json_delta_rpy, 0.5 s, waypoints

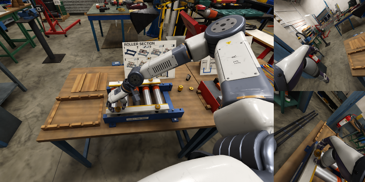R 491 -113 136, 0 0 -100, 31 95 0, 39, tips 15 20 124, 24 74 125, 6 74 125, -10 40 66, -21 39 60. L 441 395 485, 42 0 -91, -91 0 -42, 96, tips 15 12 123, 21 -106 124, 4 -106 125, -13 -107 122, -28 -104 102. Base. Camera 121 -37 653, 61 -31 -72, -45 -89 0

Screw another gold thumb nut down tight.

{"right": {"position": {"x": 1.0, "y": 0.6, "z": -0.7}, "rotation": {"roll": -0.3, "pitch": 0.1, "yaw": 39.6}, "thumb": {"thumb_x": -0.3, "thumb_y": -0.4, "thumb_z": 0.0}, "middle": {"middle_x": 0.0, "middle_y": 0.4, "middle_z": 0.0}, "little": {"little_x": 0.2, "little_y": 0.0, "little_z": 0.1}}, "left": {"position": {"x": 0.1, "y": 0.8, "z": -0.5}}}
